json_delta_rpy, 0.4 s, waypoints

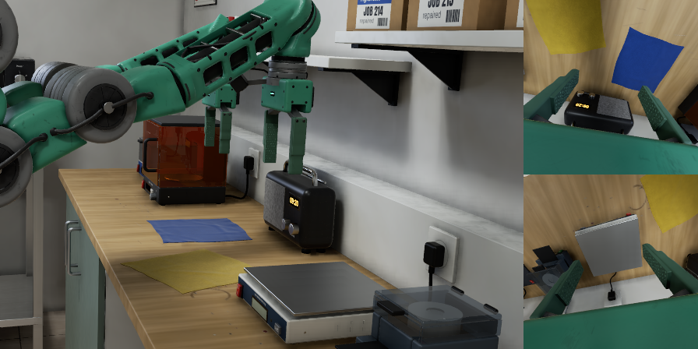R 500 -84 274, 0 0 -100, 0 100 0, 104. L 522 356 239, 0 0 -100, 0 100 0, 104. Base. Camera 34 -1186 460, 36 92 -17, 93 -35 6

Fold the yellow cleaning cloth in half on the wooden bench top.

{"right": {"position": {"x": 0.3, "y": 4.4, "z": -0.1}, "rotation": {"roll": 0.2, "pitch": 0.0, "yaw": 0.0}}, "left": {"position": {"x": 0.8, "y": 4.5, "z": 1.5}, "rotation": {"roll": 0.2, "pitch": 0.0, "yaw": 0.0}}, "base": {"forward": 7.5, "left": 77.1, "turn_left": 0.1}}
